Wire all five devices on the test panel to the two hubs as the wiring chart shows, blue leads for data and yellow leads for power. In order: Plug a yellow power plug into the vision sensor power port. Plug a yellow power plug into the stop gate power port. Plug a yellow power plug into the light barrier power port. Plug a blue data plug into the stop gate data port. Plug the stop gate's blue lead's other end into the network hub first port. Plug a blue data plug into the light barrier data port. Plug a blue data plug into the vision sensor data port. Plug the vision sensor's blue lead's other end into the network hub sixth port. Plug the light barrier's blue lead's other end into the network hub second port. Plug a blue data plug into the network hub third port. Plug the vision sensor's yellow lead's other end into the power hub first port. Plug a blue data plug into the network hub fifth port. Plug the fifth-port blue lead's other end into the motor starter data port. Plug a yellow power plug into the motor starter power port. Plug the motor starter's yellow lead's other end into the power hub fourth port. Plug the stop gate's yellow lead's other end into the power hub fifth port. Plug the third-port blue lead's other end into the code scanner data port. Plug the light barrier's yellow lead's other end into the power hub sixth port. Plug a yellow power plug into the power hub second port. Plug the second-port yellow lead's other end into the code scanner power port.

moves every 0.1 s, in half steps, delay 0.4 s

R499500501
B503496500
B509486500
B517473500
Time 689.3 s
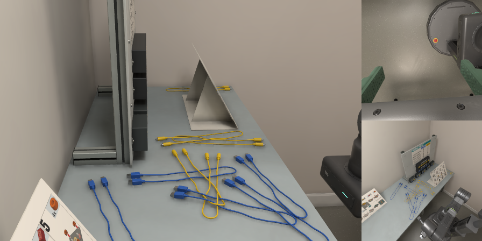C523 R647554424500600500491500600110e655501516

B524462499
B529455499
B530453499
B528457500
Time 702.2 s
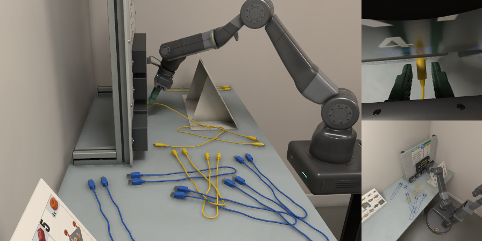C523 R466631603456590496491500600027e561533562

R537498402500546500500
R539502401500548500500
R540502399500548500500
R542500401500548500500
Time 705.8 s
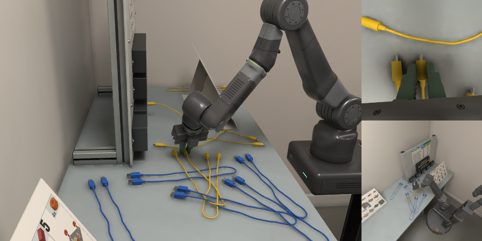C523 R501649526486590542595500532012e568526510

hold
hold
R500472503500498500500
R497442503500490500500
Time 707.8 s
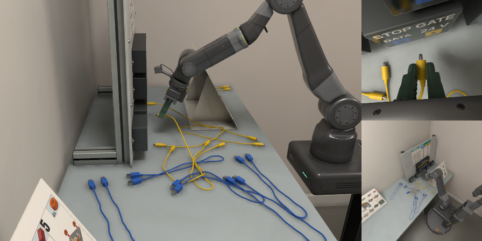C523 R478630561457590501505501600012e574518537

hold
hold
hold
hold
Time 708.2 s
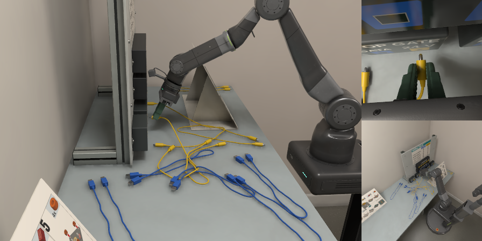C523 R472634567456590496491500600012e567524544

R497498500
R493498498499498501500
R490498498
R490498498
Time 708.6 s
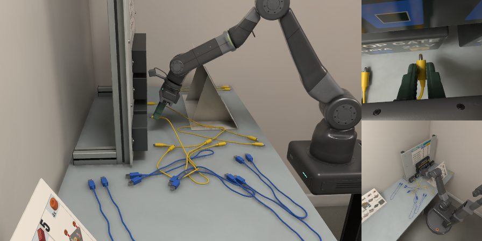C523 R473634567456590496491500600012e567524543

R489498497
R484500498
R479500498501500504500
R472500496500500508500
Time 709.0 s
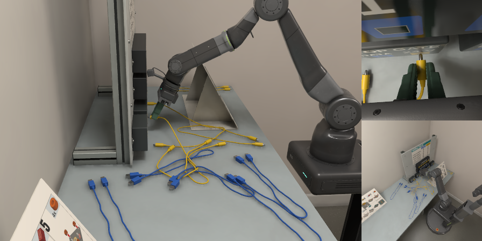C523 R471634567456590495491501600012e566525544

R473500498
hold
R490500498503500503500
R497498500501500501500
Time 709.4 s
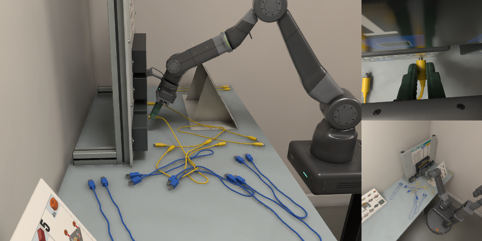C523 R469634566456590495491501600012e565525544

R500498500500500500500
hold
hold
hold
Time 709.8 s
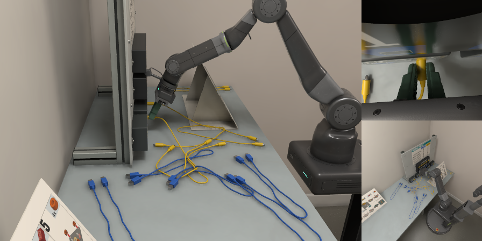C523 R468634566456590496491500600012e564526543

R500498500500500500514
hold
hold
hold
hold
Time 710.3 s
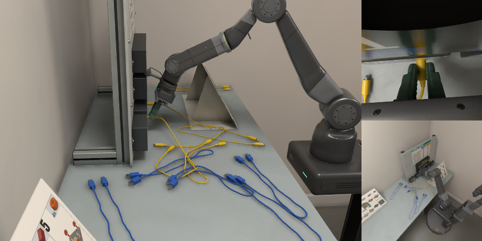C523 R468634566457590496491501600012e564526544

hold
R504494499
R513474499
R521454499500504500500
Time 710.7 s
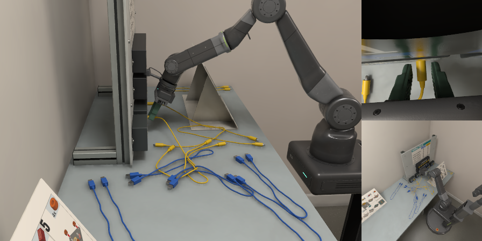C523 R468634566457590495491501600026e564526544

R533450497500518500500
R538460491500534500500
R544476486500552500500
R549488482500564500500
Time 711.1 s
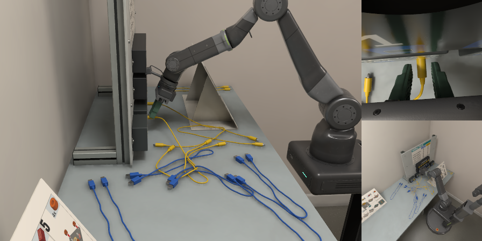C523 R470631566457590496491501600026e566525543

R549494479500570500500
R549494479501574501500
R550496478501576501500
R555498476500580500500
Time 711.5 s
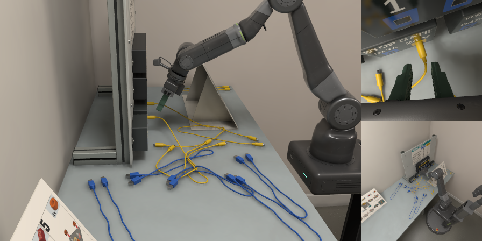C523 R480623564458590511527501596026e577517538

R559500475500584500500
R560500474500586500500
R562500472500586500500
R560500471500586500500
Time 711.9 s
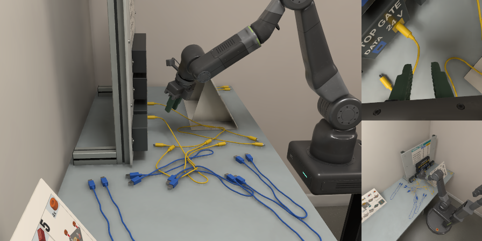C523 R489623560468590530569500572026e580515532

R562502470500586500500
R562504467500586500500
R562508467499584499500
R558514468497578500500
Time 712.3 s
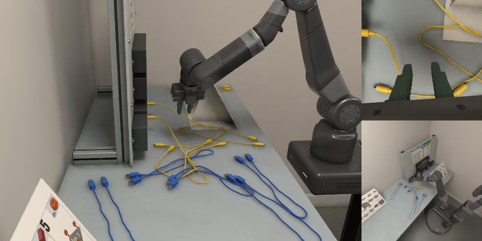C523 R502623554492590543598500517026e580515527

R548532475497564500500
R536556486499544499500
R524568497499524499500
R514566503500510500500
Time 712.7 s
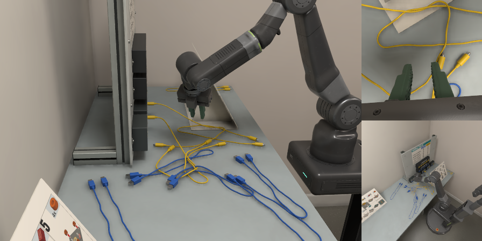C523 R514624547519590540590501457026e577517523

R507548504
R504522502
hold
hold
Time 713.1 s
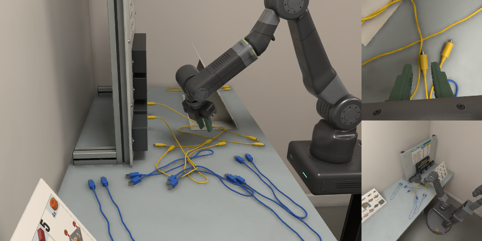C523 R521638545530590533574500433026e570522522

hold
R506508503500500500495
R510516505500498500500
R511518503
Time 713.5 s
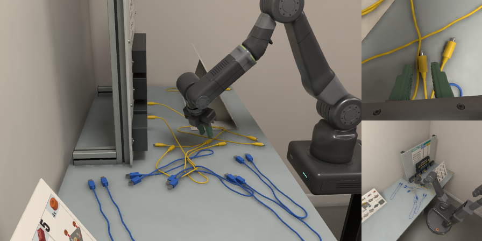C523 R522641545529590533574500433026e569523522

R508516503
R506516503
R506514503
R504512502
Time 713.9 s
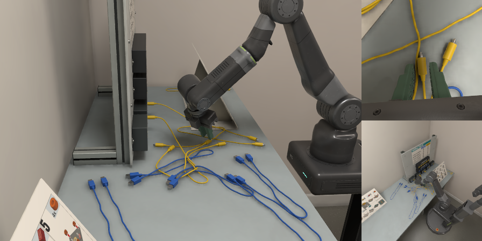C523 R523644545529590533575500433021e568523522

R501510501
hold
hold
R503498500500500500479
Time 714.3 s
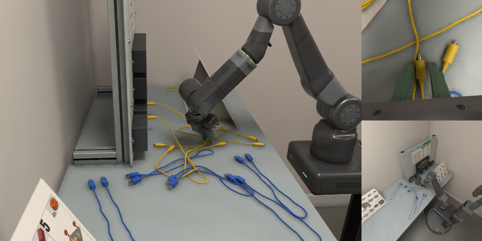C523 R524647546529590533575500433021e567524522

hold
hold
hold
hold
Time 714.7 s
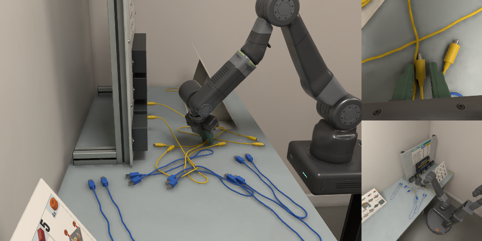C523 R524648546529590533575500433021e566525522

hold
hold
hold
R500468497500496500500
R497432494500494500500
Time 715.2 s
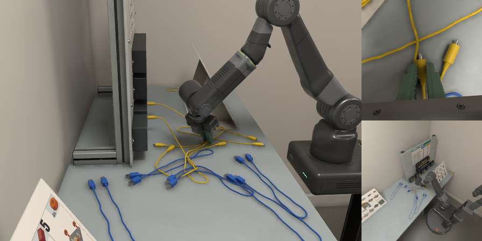C523 R524648546529590533575500433012e566525522

R496394490500488500500
R495370489500484500500
R493358487500480500500
R492356486500478500500
R492356483501476499500
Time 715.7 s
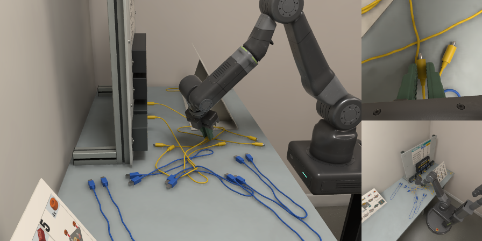C523 R523638545528590534577500436012e574519522

R492358483501474499500
R491358481500472500500
R489358480500470500500
R489360477501466499500
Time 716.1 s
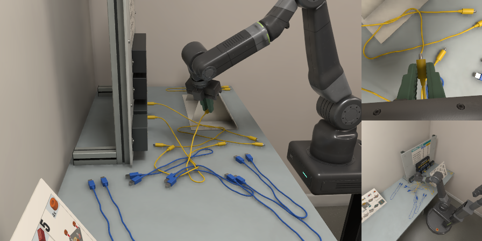C523 R521608542522590538586501449012e591510524

R487364477501464499500
R485366475500460500500
R483370473500454500500
R481374471500448500500
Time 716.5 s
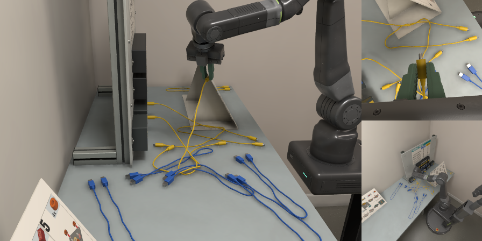C523 R519577538513590542595501469012e601506524

R478378471499444499500
R474386475499436499500
R469400482499430499500
R466430502496432498500
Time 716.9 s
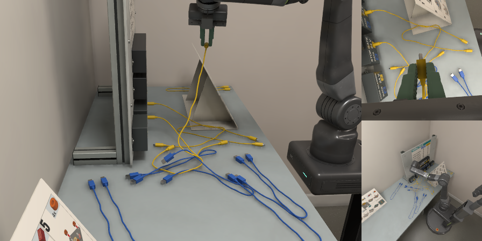C523 R515549532499590544600501500012e605505524

R464464526493438496500
R461508558492446494500
R459544582490452493500
R461568596492458491500
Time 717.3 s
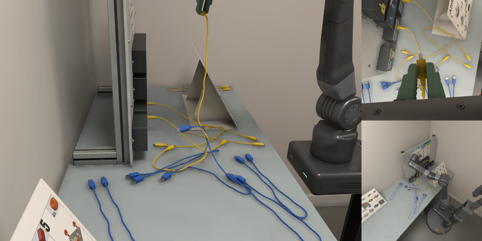C523 R509526527480591538589500547012e605505523

R466580601492466491500
R468590601495474491500
R470594602495476491500
R471594601495478491500
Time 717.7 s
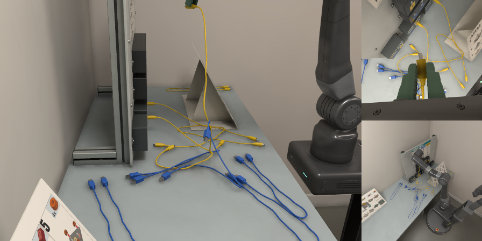C523 R500530541473594522564500577012e603505530

R471594601496480490500
R473596600497480491500
R473596600497480491500
R473594600499482493500
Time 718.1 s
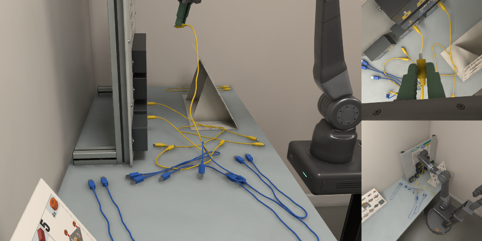C523 R493550563477596512547501588012e595507537

R473596600499482493500
R473596600499480496500
R471596598500480497500
R468594598500480500500
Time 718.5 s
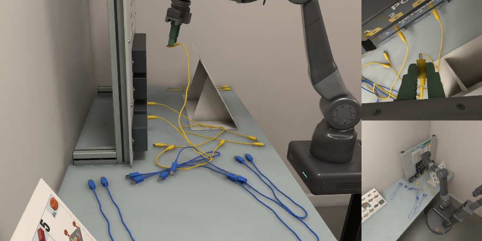C523 R486571584482598506533500594012e581515547

R467596597501480504500
R469594595501480510500
R472588590504480516500
R473578580502482523500
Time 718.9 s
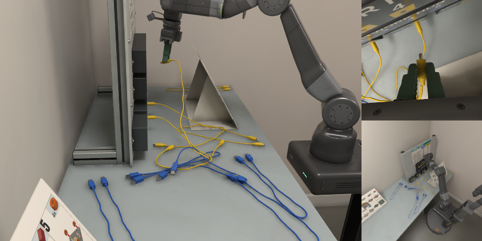C523 R480592606485599502518500598012e567527560

R474570568502482528500
R480564557500484530500
R484560545501488527500
R486556526501492518500
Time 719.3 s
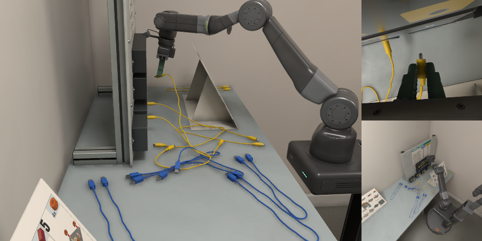C523 R472613627477597500503501600012e559540573

R488552511500496511500
R494530503500498506500
hold
hold
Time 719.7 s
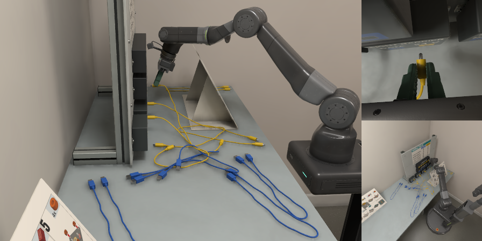C523 R468627639459591497493500600012e558547581

hold
hold
hold
hold
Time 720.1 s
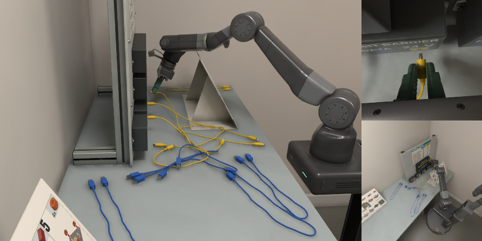C523 R467633640456590496491500600012e557548583

R503496497
hold
hold
hold
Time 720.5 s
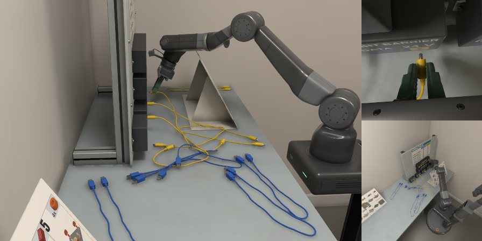C523 R467633640456590496491500600012e557548583

R497498497
R494498497
R490498495501500501500
R489498497
R489498497
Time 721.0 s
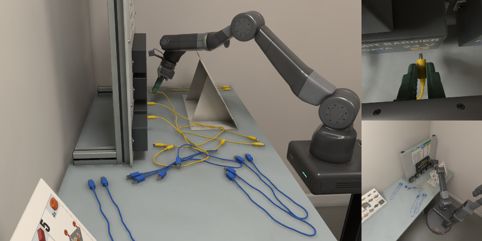C523 R467633640456590496491500600012e557548582

R486498497
R479498498500500506500
R472500496500500508500
R475500496
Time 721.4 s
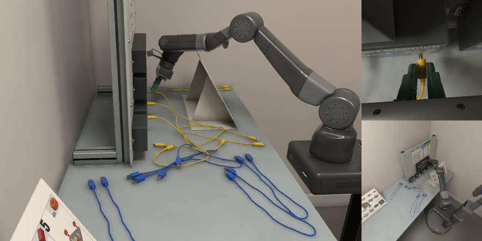C523 R465633639456590496491500600012e556549582

hold
R492498497501500504500
R499498499501500501500
R500498497
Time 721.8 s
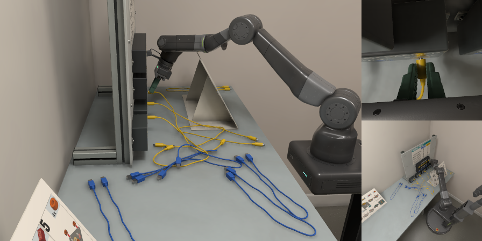C523 R463633639455589495491501600012e555552583

hold
R497498497500500500500
hold
hold
